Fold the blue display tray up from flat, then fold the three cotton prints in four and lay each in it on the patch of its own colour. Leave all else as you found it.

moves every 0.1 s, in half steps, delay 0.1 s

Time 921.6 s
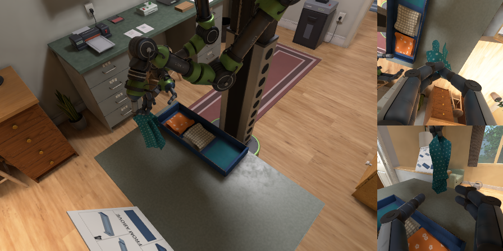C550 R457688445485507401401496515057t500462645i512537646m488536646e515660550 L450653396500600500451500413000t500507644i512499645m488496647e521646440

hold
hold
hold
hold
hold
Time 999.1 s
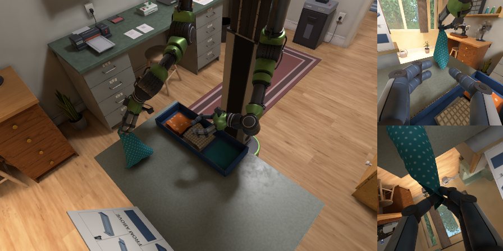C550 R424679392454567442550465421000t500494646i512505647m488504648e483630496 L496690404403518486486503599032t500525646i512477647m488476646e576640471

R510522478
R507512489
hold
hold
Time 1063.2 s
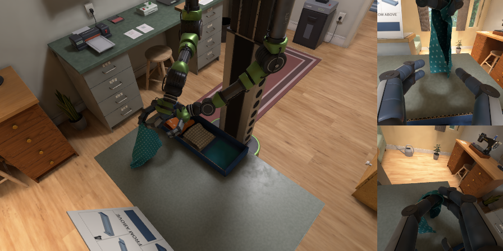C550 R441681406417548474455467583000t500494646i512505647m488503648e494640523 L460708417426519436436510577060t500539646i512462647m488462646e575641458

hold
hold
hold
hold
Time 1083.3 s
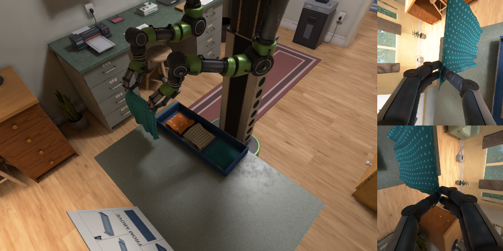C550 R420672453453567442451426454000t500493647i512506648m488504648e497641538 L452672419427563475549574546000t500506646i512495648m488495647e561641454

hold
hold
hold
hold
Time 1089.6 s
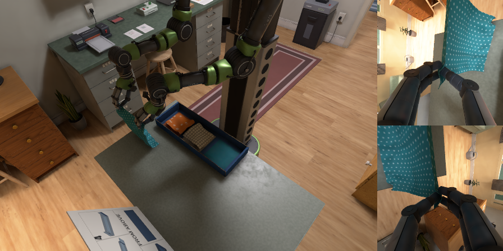C550 R405688440459576450444436448000t500493647i512505647m488504648e477637521 L435688408434573481555564553000t500506646i512495648m488495647e538634444

R465526472503500497500 L467526470502500496500
R465526472503500497500 L466526469503500497500
R464526470503500497500 L467528470503500497500
R465528472503500497500 L467528470503500497500
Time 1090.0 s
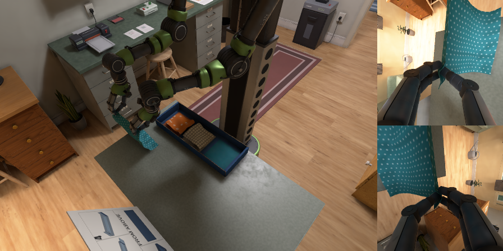C550 R399692434460578451443437447000t500493647i512505647m488504648e471634515 L429693402435574482557562554000t500506646i512495648m488495647e531630440

R468530472505500496500 L468530472503500495500
R470534473 L468532472
R470534473505500496500 L468534472503500495500
R471534475 L470532473
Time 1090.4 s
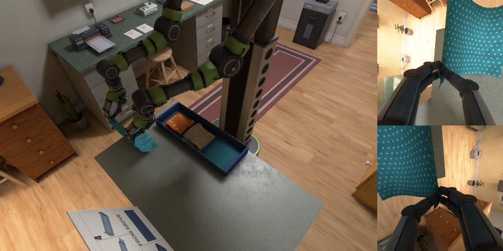C550 R394697429462579453442439446000t500493647i512505647m488504648e464629508 L424697398437576484558560555000t500506646i512495648m488495647e522624435

R479522484502500496500 L479522481503500497500
hold
R496504501
R498502504500500500500 L500502503
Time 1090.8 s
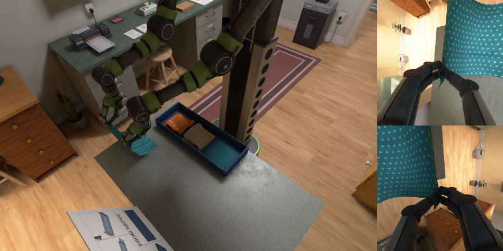C550 R391700426463581454441441445000t500493647i512505647m488504648e460626504 L421701395438577485559559556000t500506646i512495648m488495647e517620432

hold
hold
hold
R490502498502500499500 L490504498
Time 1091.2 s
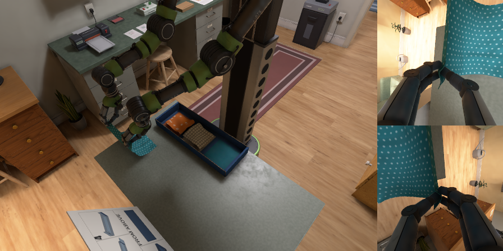C550 R391700427463581454441441445000t500493647i512505647m488504648e460626504 L421700395438577485559559556000t500506646i512495648m488495647e517620432

R485502495 L484504493500500497500
R479504491503500497500 L478504490502500496500
R478506490 L477504488
R477506488503500497500 L476506487503500497500
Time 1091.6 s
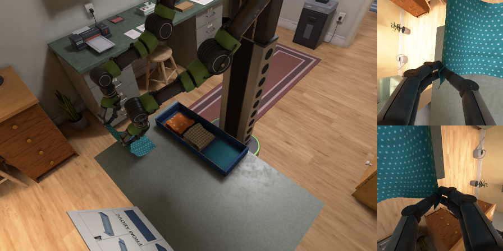C550 R389701425464581455440442444000t500493647i512505647m488504648e456622501 L419701394438577485559558556000t500506646i512495648m488495647e511615430

R478506490503500497500 L477508488
hold
R492502499 L492504496
hold
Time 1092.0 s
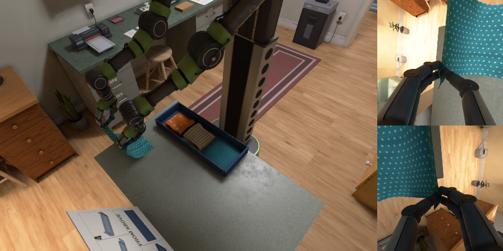C550 R386701423465582456440444443000t500493647i512505647m488504648e452618498 L416702392439578486560557557000t500506646i512495648m488495647e504606426

hold
R500500503 L498500501
hold
R498506501 L498506501e510506481
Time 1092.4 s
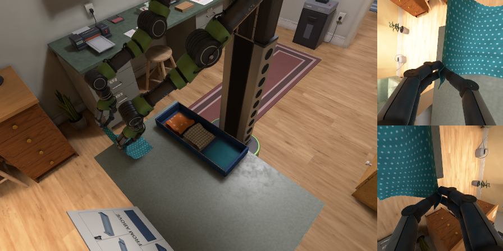C550 R386701423465582456440444443000t500493647i512505647m488504648e452618497 L416702392439578486560557557000t500506646i512495648m488495647e504605426

R500520503e506510482 L498520501e510518481
R500538503e504524480 L498538501e505524478
R501554504e504536480 L498554501e492522472
R498556504e504544480 L498558501e496532474
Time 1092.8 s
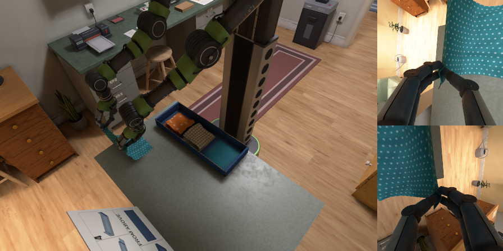C550 R386705423465582456440444443000t500493647i512505647m488504648e451621497 L416705392439578487560556557000t500506646i512495648m488495647e503607425

R498548504e508550485 L497550500e521570488
Re508534485 L496532501e528564489
L498516501e525546489
Le517518486
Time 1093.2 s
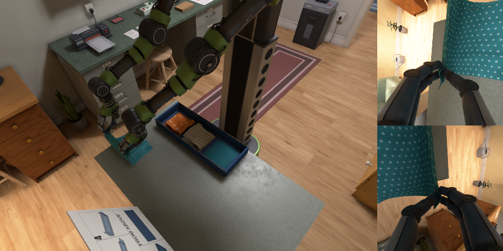C550 R386712423465583456440444443000t500493647i512505647m488504648e452628497 L415712392439578487560556557000t500506646i512495648m488495647e503615425

L501504504500500497500e513506484
Le513504484
L498502501
hold
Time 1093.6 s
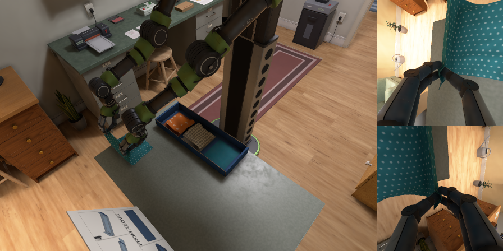C550 R386712423465582456440444443000t500493647i512505647m488504648e452629498 L416712392440579487560556557000t500506646i512495648m488495647e503615425

R504504507 L501506504498500501500
R513508515496498501500 L510510512497498503500
R521512524494498502500 L519512523495498504500
R525516529494498505500 L526514528494500505500
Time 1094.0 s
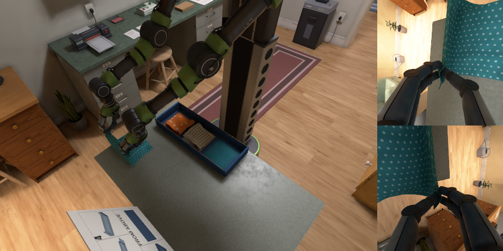C550 R387712424465582455440443444000t500493647i512505647m488504648e454631500 L416713392439578486560557557000t500506646i512495648m488495647e508621428

R526516530494500505500 L526514530494500505500
R526518530494500505500 L526516530492500506500
R523518530494500505500 L525518529492500506500
R522520529492500506500 L525520529492500506500
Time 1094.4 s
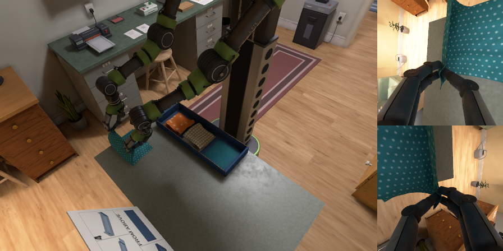C550 R391715428463580452442440445000t500493647i512505647m488504648e461638506 L421715397437576483558560555000t500506646i512495648m488495647e517631434

R523522527492500506500 L525520526492500506500
R523524527494500508500 L525522526492500506500
R525524529494500508500 L523524527494500508500
R523524527494500508500 L523526527494500508500
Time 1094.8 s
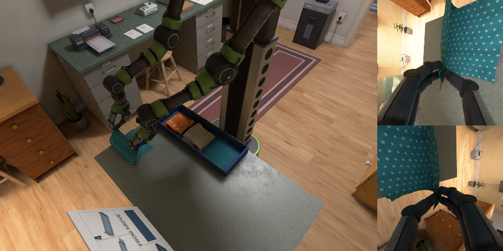C550 R395718432460576449444436448000t500493647i512505647m488504648e467642512 L425718401434573480556564552000t500506646i512495648m488495647e524637438

R522526529492500506500 L522526526495500507500
R520526527492500506500 L521526524494500505500
R519530526494500505500 L519528523494500505500
R518528524494500505500 L519530523494500505500
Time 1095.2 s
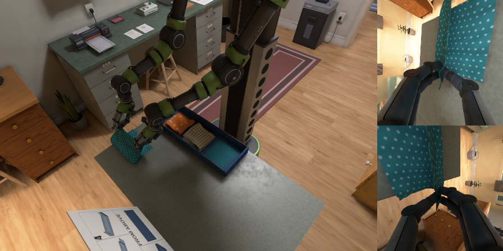C550 R398721436457573447447432450000t500493647i512505647m488504648e472646517 L428721405432570478553568550000t500506646i512495648m488495647e530641441

R518530524494500505500 L518532524494500505500
R518530524495500507500 L518532524492500506500
R518532524495500507500 L519530523492500506500
R519532523494500508500 L519532523492500506500
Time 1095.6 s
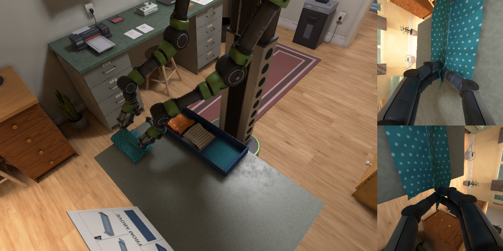C550 R401726439454570445449429452000t500493647i512505647m488504648e476647520 L431726408429567476551571548000t500506646i512495648m488495647e534643444

R517528520 L516526518
hold
hold
hold
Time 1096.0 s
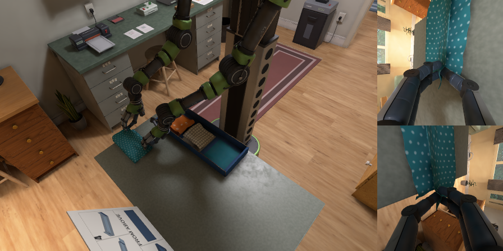C550 R404729442452567443451426454000t500493647i512505647m488504648e479648523 L434729410428564474549574546000t500506646i512495648m488495647e536645445

hold
hold
hold
Rt500510495i500493497m500492496 Lt500491496i500507496m500506497
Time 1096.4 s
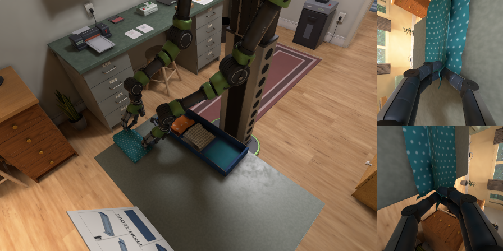C550 R404729442452567443451426454000t500493647i512505647m488504648e479649523 L434729410428564474549574546000t500506646i512495648m488495647e536645445

Rt500501498i500502499m500501498 Lt500500498i500499498m500498498
Rt500491499i500511499m500511499 Lt500510499i500490499m500489499
Rt500487499i500514499m500514499 Lt500514500i500487499m500487500
Rt500487500i500513500m500514500 Lt500514501i500487500m500488501
Rt500493500i500507500m500508500 Lt500507500i500493500m500493500
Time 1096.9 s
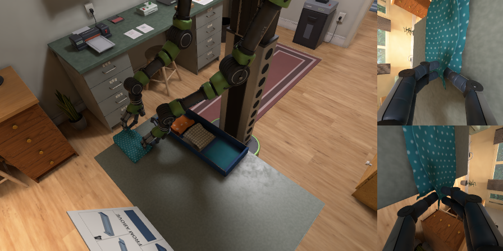C550 R404729442452567443451426454014t500484646i512515646m488514647e479649523 L434729410428564474549574546014t500516646i512486646m488485647e536645445

Rt500498500m500503500 L500502503t500502500m500497500
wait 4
R500502503 L500502503
R502502506 L501502504
R504502507 L504502507
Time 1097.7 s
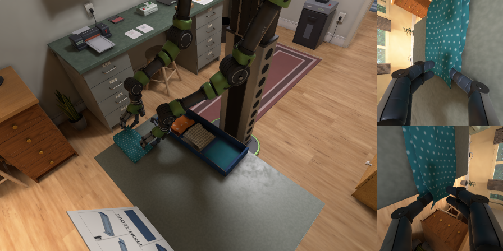C550 R404729442452567443451426454023t500480646i512519646m488519647e479649523 L434729410428564474549574546022t500520646i512481647m488481647e537645445

R506502510 L506502510
R510502515 L512502514
R516504518 L516504518
R518504521 L518502521
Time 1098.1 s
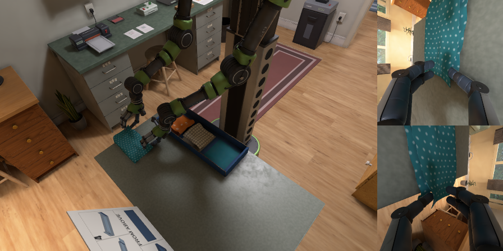C550 R405729443452567443451426454023t500480646i512519646m488519647e481649524 L435729412428564474549574546022t500520646i512481647m488481647e539646447

R519502523 L519502523
R522502526 L522502523
R524500525 L524500525
R524500525 L522500526
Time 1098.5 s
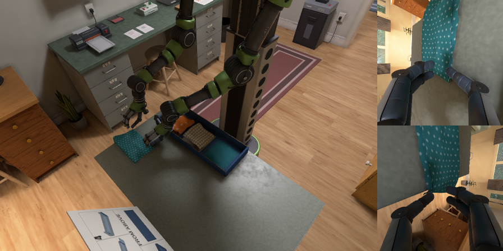C550 R409729446452567443451426454023t500480646i512519646m488519647e485650528 L439729415428564474549574546022t500520646i512481647m488481647e544647449

R519496523 L519494523
R517488520 L517488520
R510488515 L512486514
R505490509
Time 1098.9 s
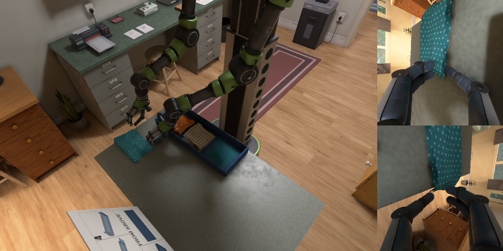C550 R412727450452567443451426454023t500480646i512519646m488519647e489651531 L442727418428564474549574546022t500520646i512481647m488481647e548649450

hold
hold
hold
hold
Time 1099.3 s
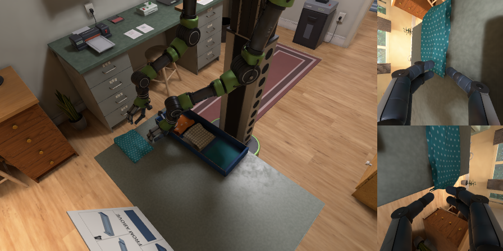C550 R413727450452567443451426454023t500480646i512519646m488519647e489651532 L443727418428564474549574546022t500520646i512481647m488481647e549649451

hold
R501502502
hold
R500504500
hold
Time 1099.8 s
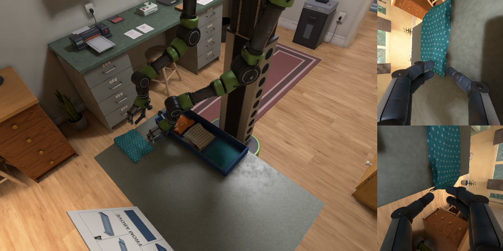C550 R413727450452567443451426454023t500480646i512519646m488519647e489651532 L443727418428564474549574546022t500520646i512481647m488481647e549649451

hold
hold
hold
R495474510t500492500i500508500m500508500 L503468500
R492448515500498500500t500484500i500516500m500516500 L507436496
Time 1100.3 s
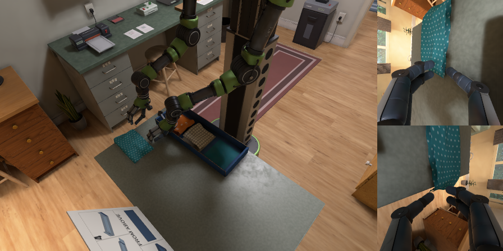C550 R413726450452567443451426454025t500478646i512521646m488520647e489651532 L443726418428564474549574546022t500520646i512481647m488481647e549649451

R487432519498496501500 L518412487498498501500
R486436517498490501500 L527410480497496503500
R483452514498484501500 L538416465493492504500
R481464508498476501500 L547426450491490505500
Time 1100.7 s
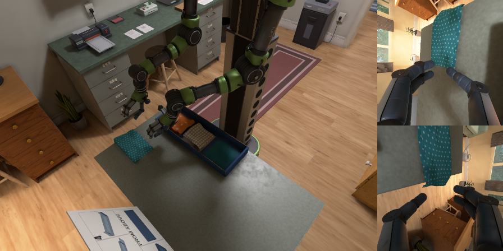C550 R411716452455566441454425452054t500464646i512535647m488535647e491652534 L446712415428563472548575546022t500520646i512481647m488481647e556651452

R478474505498472504500 L553432442490488503500
R479478503498470504500 L555436438488486505500
R479480503498470504500 L558438438488486505500
R480480501498470504500 L558438438488486505500
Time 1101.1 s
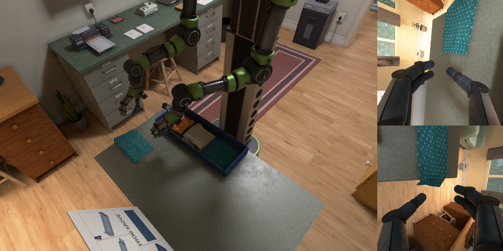C550 R408712452463565434463424446054t500464646i512535647m488535647e489651533 L455701405428560464543578545022t500520646i512481647m488481647e564652454

R480480504498468504500 L558436438490486506500
R481482503497468505500 L558436438488486505500
R480482504498468504500 L558436438488486505500
R480480501498470504500 L558438438488486505500
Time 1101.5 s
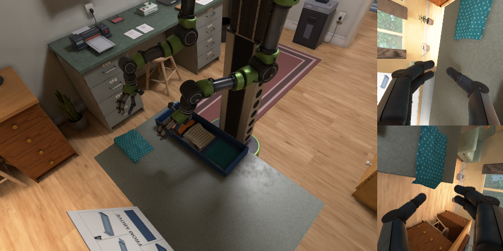C550 R405708452474563427475423442054t500464646i512535647m488535647e485651532 L465690394429555456537582543022t500520646i512481647m488481647e570652456

R479480503498470504500 L562448437490486503500
R480482501497470503500 L568460435491486502500
R480482501497468503500 L574470432493486501500
R480482501497468503500 L575476431493484498500
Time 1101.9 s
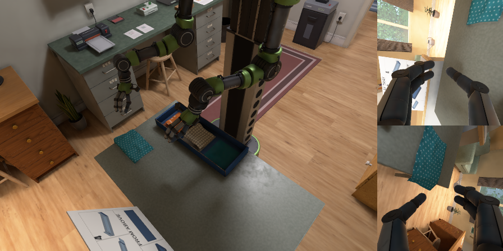C550 R403705452485562423486422440054t500464646i512535647m488535647e480650530 L475683383432552448533585542022t500520646i512481647m488481647e573652458

R480484496497468503500 L576478432493484498500
R481488493496470501500 L575478431493484498500
R481488490496470501500 L575476431494484500500
R482492489496470498500 L577476430494484500500
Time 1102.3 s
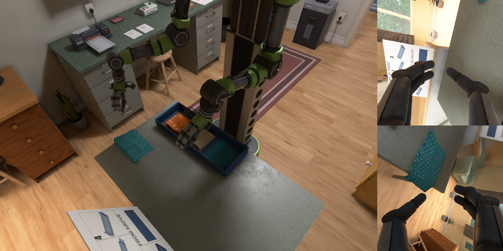C550 R400702451498560420498420440054t500464646i512535647m488535647e474648527 L488679371437550441530586542022t500520646i512481647m488481647e574652460

R481490487496468498500 L578478431494484500500
R481492487496468498500 L576478432493484498500
R483492486496468498500 L576478432493484498500
R483492486496470498500 L575476431493484498500
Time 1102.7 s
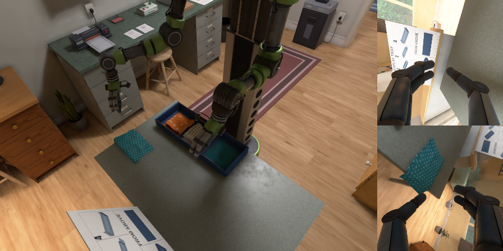C550 R398700448513558420507419442054t500464646i512535647m488535647e466645524 L500675359442548434526587541022t500520646i512481647m488481647e574652461

R483490486494470500500 L575478431493484498500
R481490487494470500500 L575476431493484498500
R483492486494468500500 L576476432494482500500
R483492486496468498500 L576476432494484500500
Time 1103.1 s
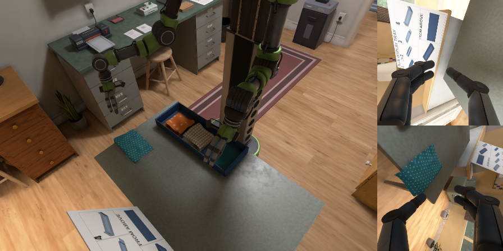C550 R396698446526556421516417447054t500464646i512535647m488535647e457641521 L513671347448547428523588540022t500520646i512481647m488481647e572652458

R483492486496468498500 L576478432494484500500
R481492487496470498500 L577478430493484498500
R480492486496470498500 L577476430493484498500
R480492486496470498500 L577476430493484498500
